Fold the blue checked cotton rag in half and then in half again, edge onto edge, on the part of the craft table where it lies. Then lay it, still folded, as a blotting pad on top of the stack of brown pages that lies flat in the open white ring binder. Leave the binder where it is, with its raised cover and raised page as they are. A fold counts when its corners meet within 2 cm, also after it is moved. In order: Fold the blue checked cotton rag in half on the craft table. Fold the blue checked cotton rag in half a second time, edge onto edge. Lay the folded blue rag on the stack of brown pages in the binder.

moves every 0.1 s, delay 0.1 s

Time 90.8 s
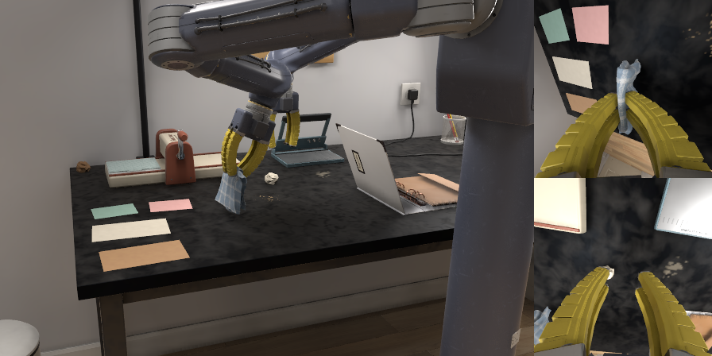C517 R511592644500600500593500537045e590498647 L481591567466593484584537539003e458508506

L514494506508500484500
L515494507508500483500
L516495507508500483500
L517496507508500484500
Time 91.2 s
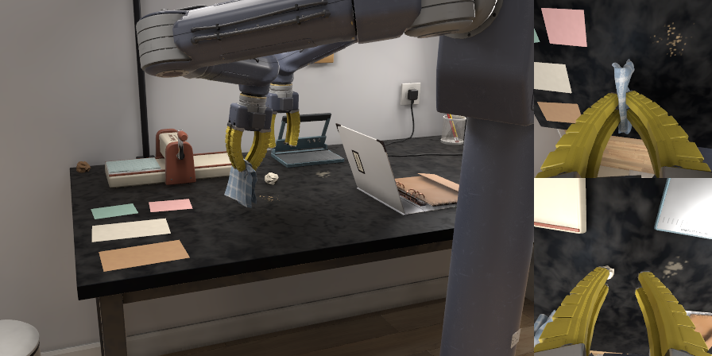C517 R511592644500600500593500537045e590498647 L487588570490599495590511542003e456511497

L519498509508500484500
L521500510508500483500
L522501510508500483500
L522501510508500484500
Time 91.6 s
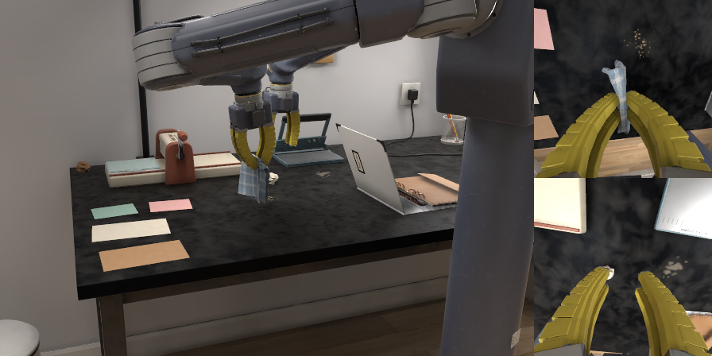C517 R511592644500600500593500537045e590498647 L495587574515599507590484542003e456516490

L522501510508500484500
L523502510508500484500e506523490
L523502510508500484500e508525491
L524501511508499483500
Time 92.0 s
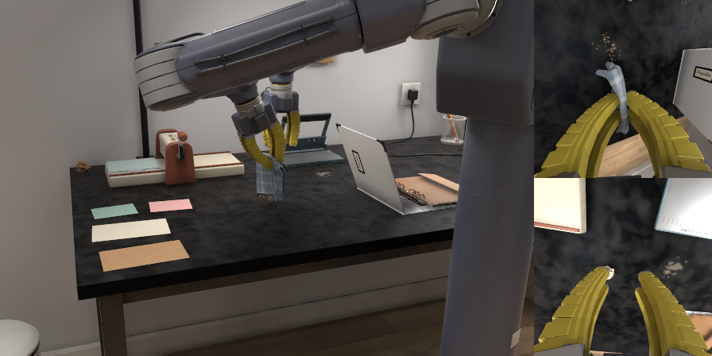C517 R511592644500600500593500537045e590498647 L505587578538591518583458538003e458525485

L523501511508499483500
L523501510508500484500
L521501510507500485500
L513501506505500490500
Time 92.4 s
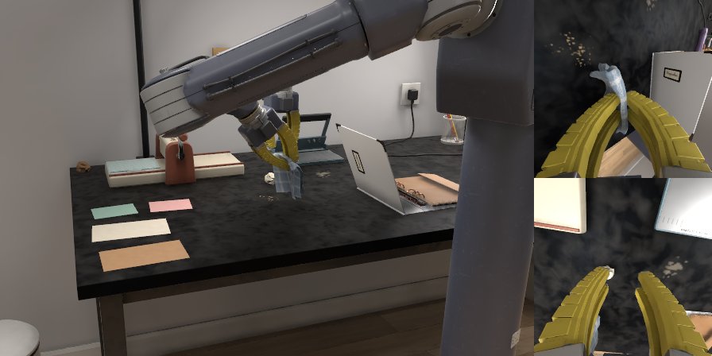C517 R511592644500600500593500537045e590498647 L515588583558576527569436532003e462535483

hold
hold
L501500500
hold
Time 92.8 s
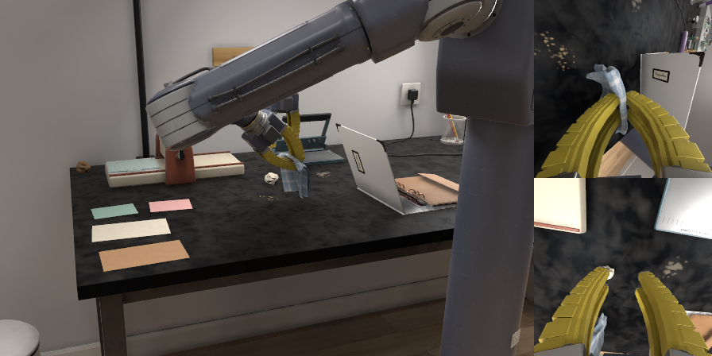C517 R511592644500600500593500537045e590498647 L519588584565570531563428529003e464539482

L500501500
L496507498
L491516495
L486519493
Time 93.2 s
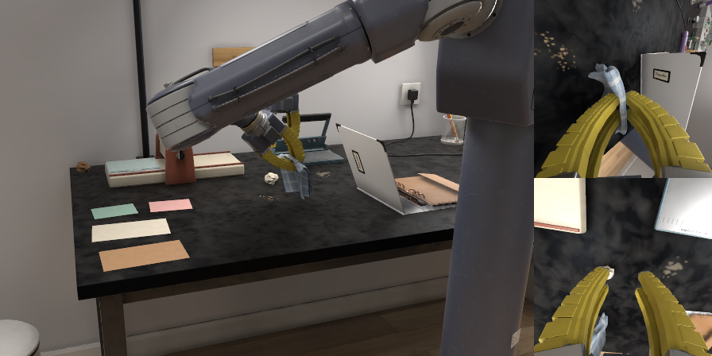C517 R511592644500600500593500537045e590498647 L519588584565570531563428529003e464539482

L483517492
L482515491
L480513491
L480512491
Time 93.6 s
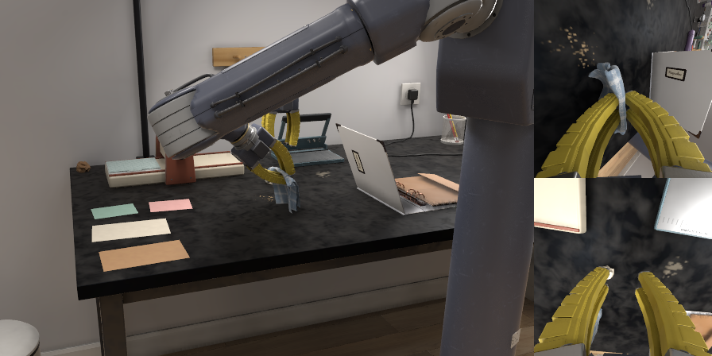C517 R511592644500600500593500537045e590498647 L512596581565570530563428530003e465541478

L481513491
L481513491
L480513491
L481513491
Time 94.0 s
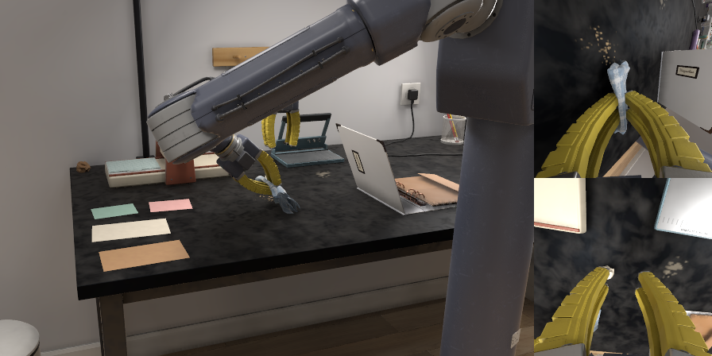C517 R511592644500600500593500537045e590498647 L504602577565570531563428529003e465542474

L483512492
L485511492
L485511493
L485511493
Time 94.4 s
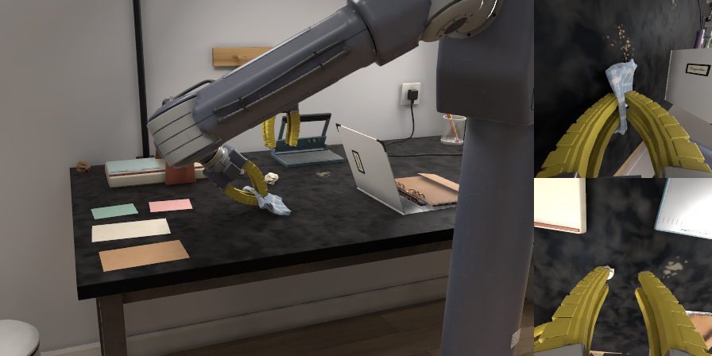C517 R511592644500600500593500537045e590498647 L495608573565570530563428529003e466543472

L486510494
L491507495
hold
hold
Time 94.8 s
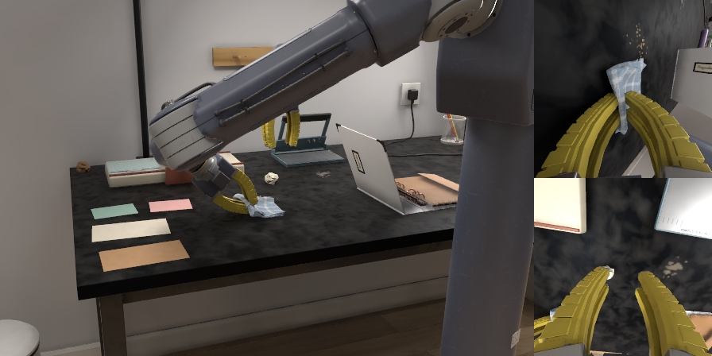C517 R511592644500600500593500537045e590498647 L489612570565570531563428530003e466544472

hold
hold
L497498499498500503538
L493497497497500507500
L492496497496500508500
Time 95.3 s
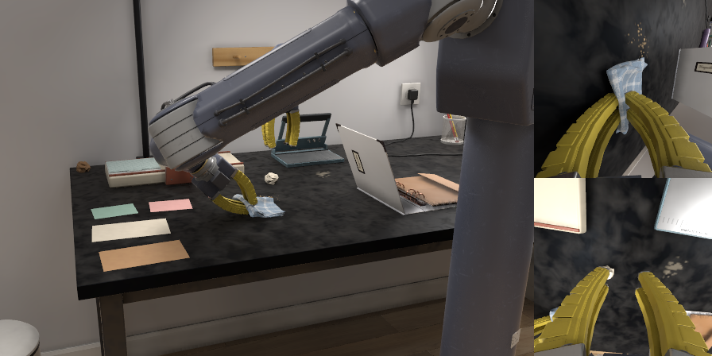C517 R511592644500600500593500537045e590498647 L489611570564571530564430530003e466543472

L492496496496500508500
L492496496496500508500
L492494496496500507500
L488483495498500505500
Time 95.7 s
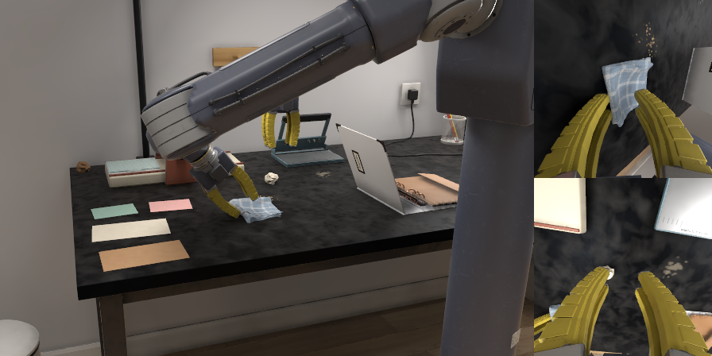C517 R511592644500600500593500537045e590498647 L486610569556579526572439534039e464539471

R499500497 L484471492499500503500
R495501480 L475469485498500504500
R490503462500499500500e483495489 L467472480497500505503
R487504452 L461476476496500507500
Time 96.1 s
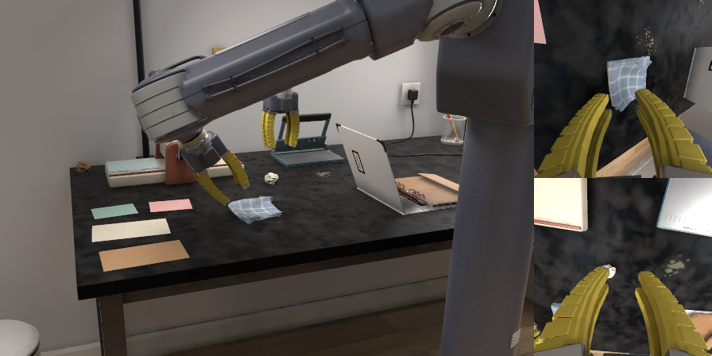C517 R510592641500600499593501537045e589498646 L478600565548584523576446536042e460531467

R487503453501499500500 L459479474495500508506
R488504453500498500500 L459480474495500509500
R488504452 L458480474496501510503
R488504452500499500500 L458479474496501510500
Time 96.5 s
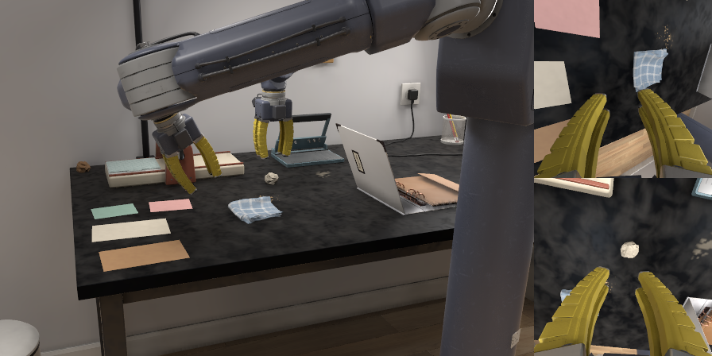C517 R505593623500600500592500538045e580496640 L463591555540590519581456539049e457521460

R488504453500499500500 L461481475495500509500
R487504453500498500500 L476488485
R487505454
R486506455499499500500 L500501500
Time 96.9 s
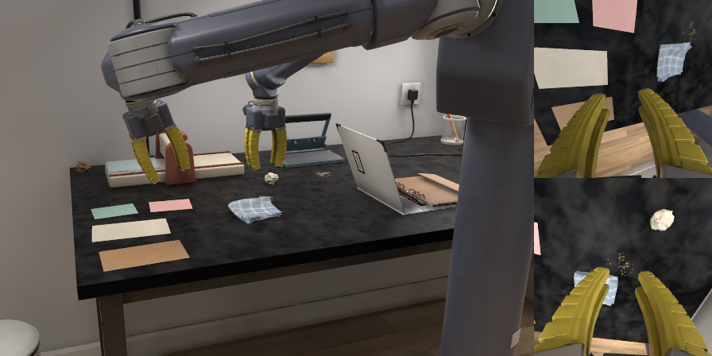C517 R499595599500600500591500541045e570497630 L445582544527595513586470541051e456514456

R485507457499499500500
R484509460
R483511464
R481513466
